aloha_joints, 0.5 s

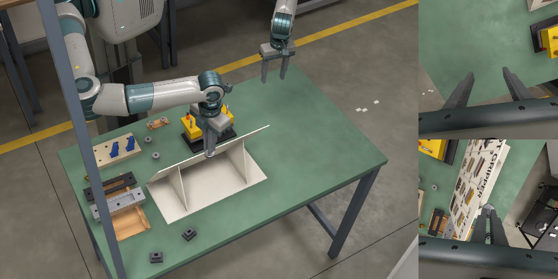R joints 90 26 -86 86 -91 93 -33, 675 -125 321, 1 0 -100, 100 5 1, 9. L joints 92 65 -112 119 81 -72 -149, 490 374 187, -1 0 -100, -41 -91 1, 68. Torso joints 897. Base. Camera 1385 -773 1506, -47 43 -77, 66 76 2
[1.606, 1.141, -1.955, 2.077, 1.411, -1.254, -2.602, 0.53, 1.566, 0.460, -1.510, 1.502, -1.591, 1.618, -0.576, 0.07, 0.897, 0.000, 0.000, 0.000]

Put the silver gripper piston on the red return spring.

[1.606, 1.140, -1.955, 2.077, 1.411, -1.254, -2.601, 0.53, 1.493, 0.363, -1.545, 1.787, -1.649, 1.580, -0.196, 0.00, 0.897, 0.000, 0.000, 0.000]
